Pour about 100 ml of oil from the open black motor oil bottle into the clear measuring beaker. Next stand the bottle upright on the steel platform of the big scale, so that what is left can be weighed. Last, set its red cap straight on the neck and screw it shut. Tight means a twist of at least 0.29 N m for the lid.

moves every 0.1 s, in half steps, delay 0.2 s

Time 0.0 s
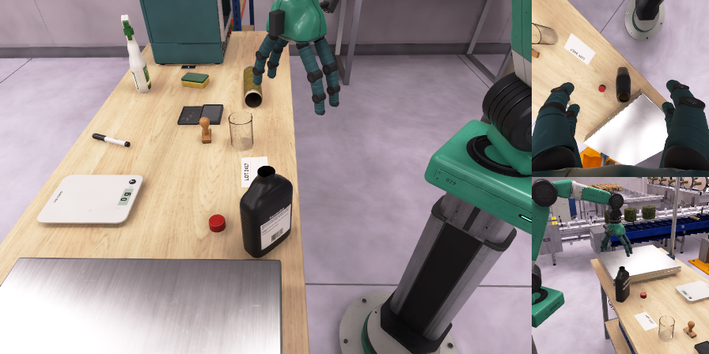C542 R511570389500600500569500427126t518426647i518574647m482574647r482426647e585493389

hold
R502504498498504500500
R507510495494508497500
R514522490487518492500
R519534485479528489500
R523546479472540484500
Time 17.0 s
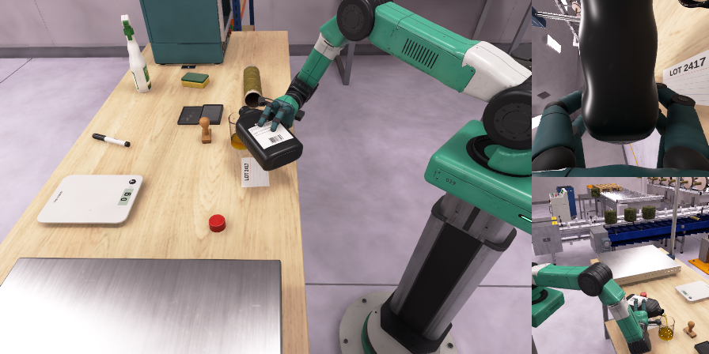C542 R499629438454508411492599513050t518468646i518533646m482533646r482468646e557562460

hold
hold
hold
hold
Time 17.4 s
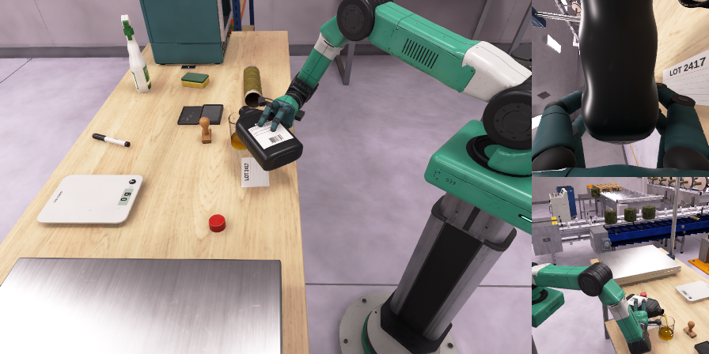C542 R499629438454508411492599513050t518468646i518533646m482533646r482468646e557562460

hold
hold
hold
hold
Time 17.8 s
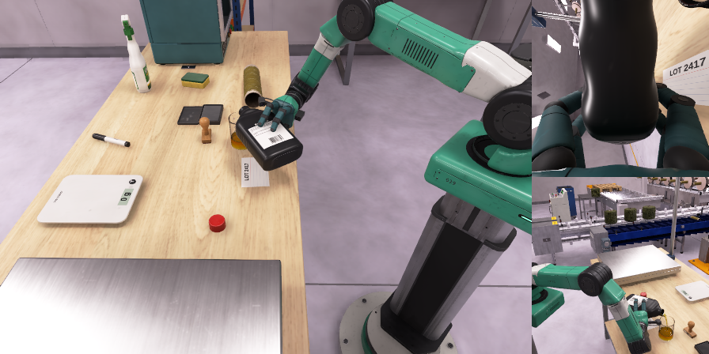C542 R499629438454508411492599513050t518468646i518533646m482533646r482468646e557562460

R502500500502500502500
R502510500511500508500
R500522502522500514500
R497524504531500519500
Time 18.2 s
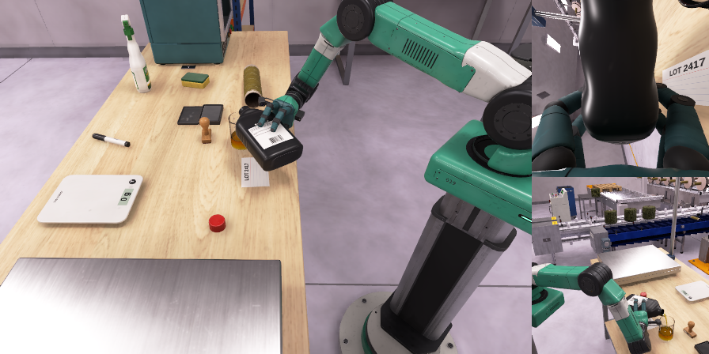C542 R499629438454509412492599514050t518467646i518533646m482533646r482468646e557562460

R497518506533500521500
R497502508535500522500
R496486510535500522500
R494476513533500519500
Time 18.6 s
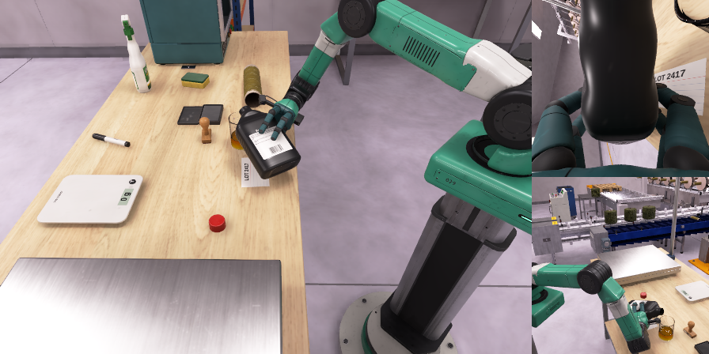C542 R498634438452520414480592533050t518467646i518533646m482533646r482468646e557560460

R494476513531500519500
R496484510521500511500
hold
hold
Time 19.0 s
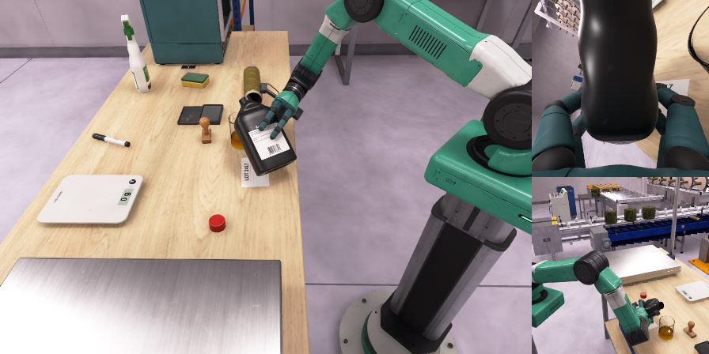C542 R497631441449532421468579553050t518467646i518533646m482533646r482468646e559551458

R500496500
hold
hold
R500494502502500502500
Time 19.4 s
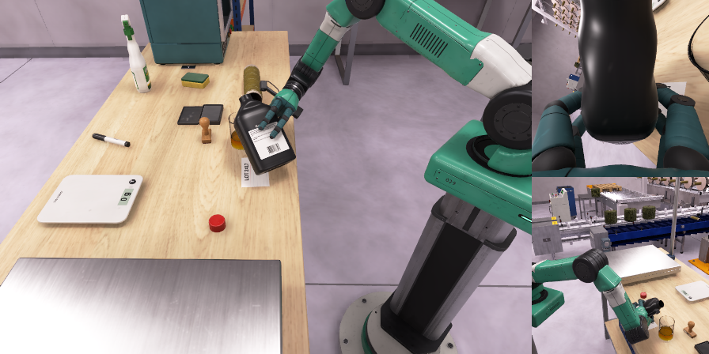C542 R497631441449533421468578554050t518467646i518533646m482533646r482468646e559549457

R499490504507500505500
R499484508515500510500
R496478510522500514500
R496472510529500519500
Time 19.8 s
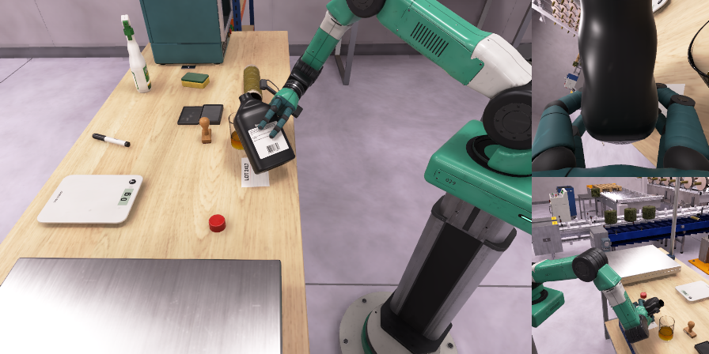C542 R497630442448535422466575556050t518467646i518533646m482533646r482468646e560548457

R497468508533500519500
R499462504535500522500
R500456500537500522500
R503446496537500522500
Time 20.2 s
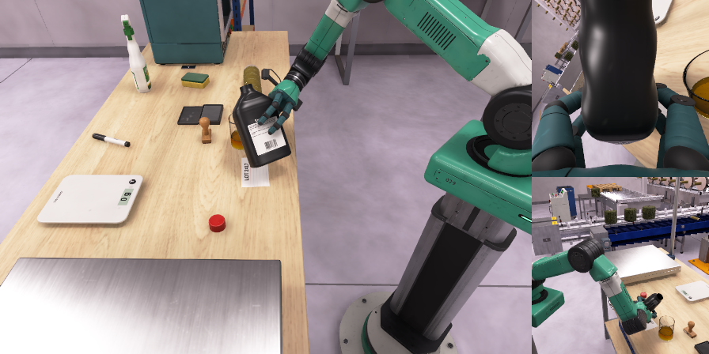C542 R496626443443543430458558570050t518467646i518533646m482533646r482468646e562540454

R501440492535498522500
R495440481531492521500
R487444466526486518500
R474450443518476515500
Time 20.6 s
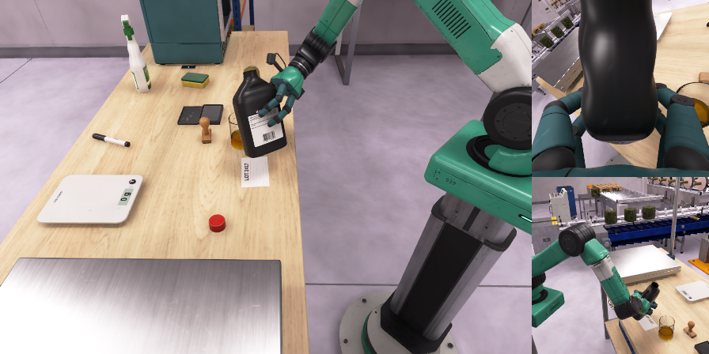C542 R495617443437550441451533581050t518467646i518533646m482533646r482468646e566527447

R465458424511470510500
R458464408507462507500
R457468400505458507500
R460472393503456507500
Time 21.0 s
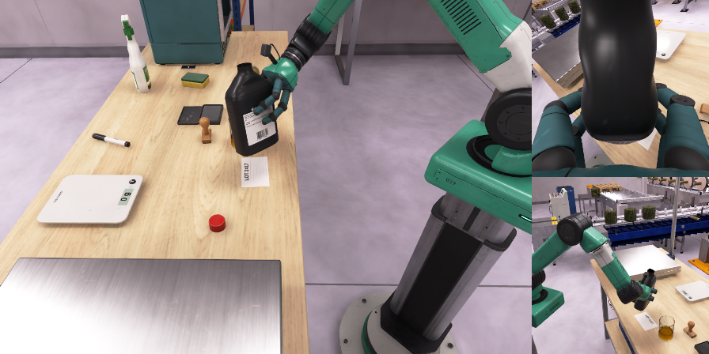C542 R490608431442551437436519575050t518467646i518533646m482533646r482468646e566520439

R464478391501458506500
R467482388501458506500
R471488388501458506500
R477492385501456506500
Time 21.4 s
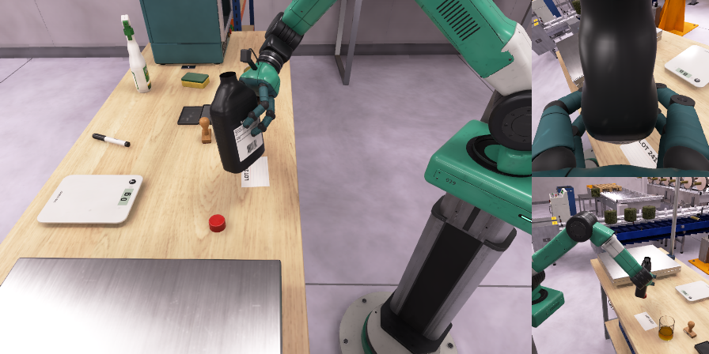C542 R483604411460551424417515554050t518467646i518533646m482533646r482467646e558521430

R482496384501456506500
R486496382501456506500
R490496383501458506500
R494496382501458508500
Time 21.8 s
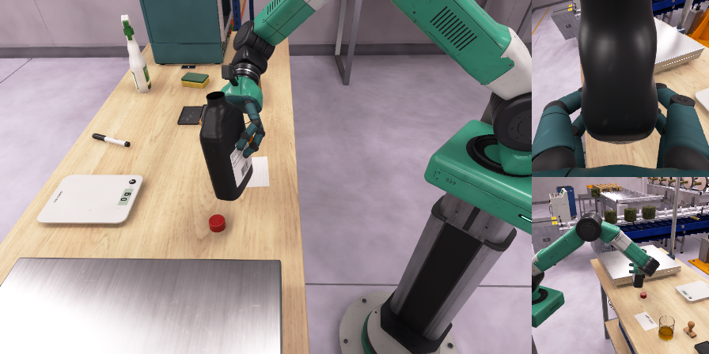C542 R479603388481551416405511528050t518467646i518533646m482533646r482467646e549525420

R500496381501458508500
R504498381499458506500
R511498378499458506500
R515500379499458506500
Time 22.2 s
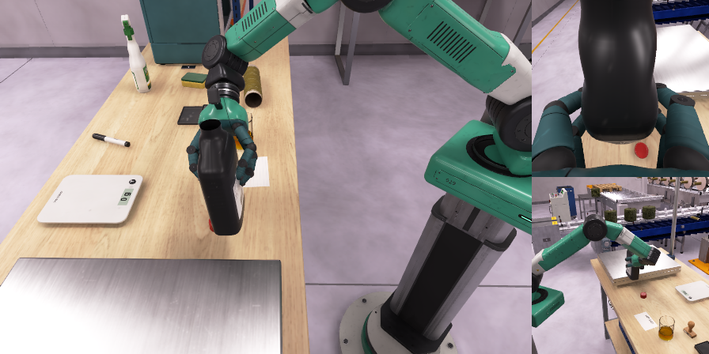C542 R479603365503552415400506501050t518467646i518533646m482533646r482467646e541530408

R518504381499458508500
R521512392499462506500
R520524408499468506500
R516530434499476504500
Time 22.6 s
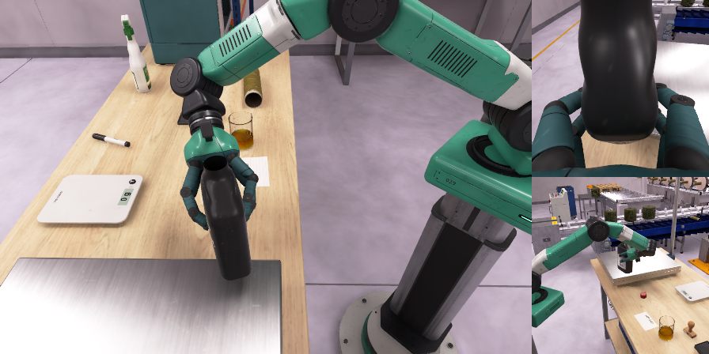C542 R482604342524552418404502473050t518467646i518533646m482533646r482467646e535537394

R511534457500484502500
R505532481
R503526494498498500500
R502516502
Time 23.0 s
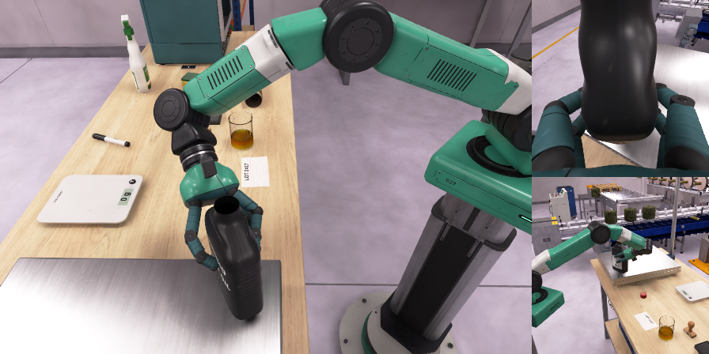C542 R485611330535553423409500458050t518467646i518533646m482533646r482467646e532544384

R502508502
hold
hold
R500504502502500500500t500520495i500471492m500471492r500528492
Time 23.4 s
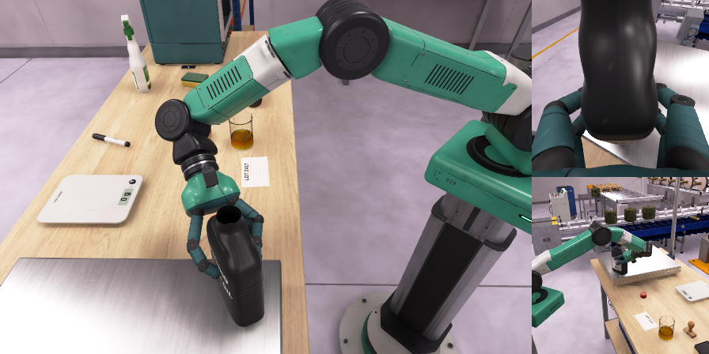C542 R485614330536552423409500458050t518467646i518533646m482533646r482467646e530547383

Rt499500500i500499500m500499500r500501500
Rt500498500i500502500m500502500r500498500
Rt500496500i500503500m500503500r500496500
Rt500490500i500510500m500510500r500490500
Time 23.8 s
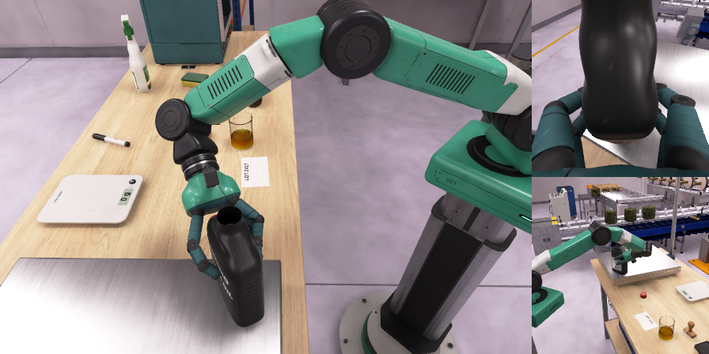C542 R485614330535553423409500458053t518466646i518535647m482535647r482466646e531546383

Rt501480500i500520499m500520499r500480500
Rt501485500i500516499m500516499r500484500
Rt500492500i500509500m500509500r500491500
hold
